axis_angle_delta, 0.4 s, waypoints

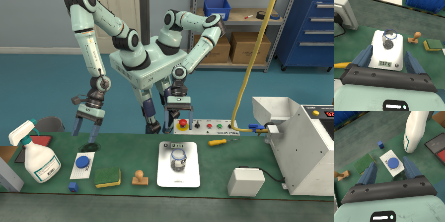R 237 -591 133, 28 -69 -67, -93 -38 0, 73. L 465 -283 141, 59 -58 -56, -71 -71 0, 88. Camera 865 -725 796, -53 50 -69, 69 73 0

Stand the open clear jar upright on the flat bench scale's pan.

done
